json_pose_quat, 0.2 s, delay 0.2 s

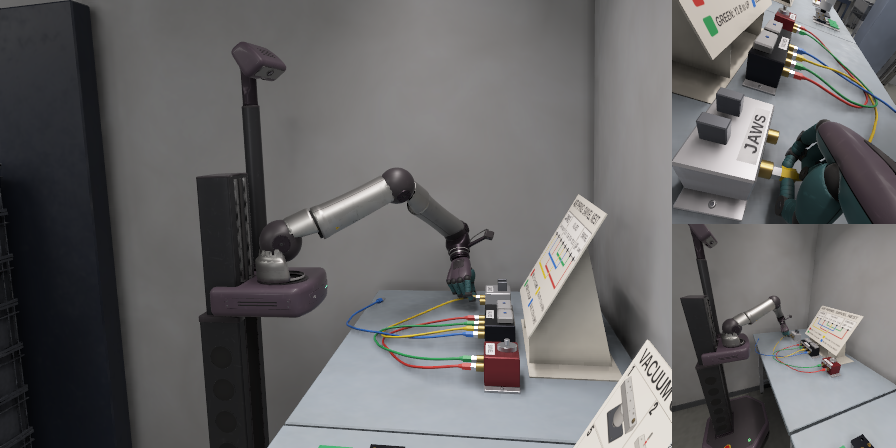R 561 260 24, 31 -6 -95, -20 -98 0, 0, tips 13 36 104, 18 57 108, 6 45 62, -11 43 55, -22 42 51. Base. Camera 602 -1560 510, -24 96 -13, 97 23 -5
{"arm": {"position": [0.561, 0.260, 0.024], "rotation": [0.016, 0.983, -0.097, 0.158], "gripper": 0.000, "thumb": [0.013, 0.036, 0.104], "index": [0.018, 0.057, 0.108], "middle": [0.006, 0.045, 0.062], "ring": [-0.011, 0.043, 0.055], "little": [-0.022, 0.042, 0.051]}, "base": [0.000, 0.000, 0.000]}

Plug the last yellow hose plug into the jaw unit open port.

{"arm": {"position": [0.566, 0.262, 0.026], "rotation": [0.013, 0.983, -0.085, 0.160], "thumb": [0.020, 0.051, 0.095], "index": [0.023, 0.035, 0.093]}}
